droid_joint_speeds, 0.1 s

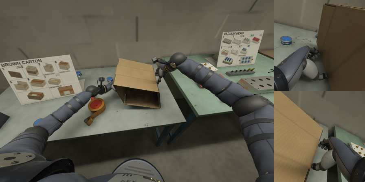R joints 76 26 -71 85 54 -71 54, 650 -51 947, -3 17 -98, 99 12 -1, 70, tips 16 5 125, 21 89 126, 4 90 125, -12 90 122, -27 88 109. L joints 24 47 -31 95 75 -30 46, 604 193 852, 16 -85 -50, -98 -21 4, 70, tips 14 -4 124, 20 -89 125, 4 -88 125, -12 -83 122, -27 -85 109. Torso joints 647. Base. Head 9 47. Camera 129 13 1358, 67 11 -73, 16 -99 0

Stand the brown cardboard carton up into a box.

[-0.05, 0.18, 0.03, 0.00, 0.31, 0.33, -0.03, 0.28, 0.000, 0.000, 0.000, 0.000, 0.000, 0.000, 0.000, 0.000, 0.000, 0.000, 0.000, 0.000, 0.000, 0.000, 0.000, 0.19, 0.05, 0.00, 0.26, -0.24, -0.12, 0.51, 0.29, 0.000, 0.000, 0.000, 0.000, 0.000, 0.000, 0.000, 0.000, 0.000, 0.000, 0.000, 0.000, 0.000, 0.000, 0.000, -0.005, 0.000, 0.000, 0.00, 0.00, 0.00]
